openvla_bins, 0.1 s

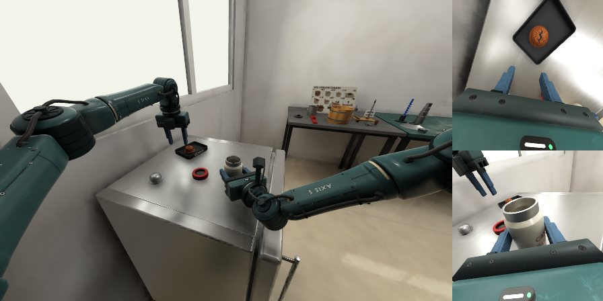R 20 68 511, -37 -31 88, 93 -18 33, 60. L -197 -39 621, 1 80 59, 100 3 -6, 52. Base. Camera 1207, 0 -88 -47

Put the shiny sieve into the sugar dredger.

129 127 129 128 128 128 115 128 128 128 128 128 128 119 127 123 130
